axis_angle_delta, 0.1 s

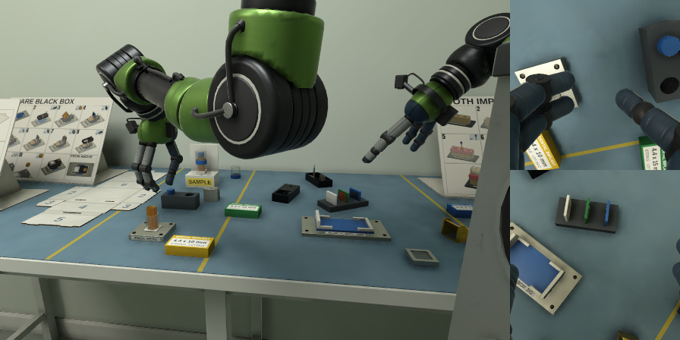R 405 5 165, 50 30 -81, 63 -77 10, 126, tips 0 -75 146, 12 74 147, -12 74 147. L 374 499 91, 0 5 -100, 92 -40 -2, 34, tips 0 26 145, 12 -25 147, -12 -25 147. Camera -231 228 279, 96 10 -25, 10 -100 0

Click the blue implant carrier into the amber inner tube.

right position: 0.0 0.0 0.0
left position: 6.2 0.6 -0.6; rotation: -0.99 -0.15 -0.01 2.0; gripper: 3.4; thumb: 0.0 0.0 0.0; index: 0.0 0.0 0.0; middle: 0.0 -0.1 0.0
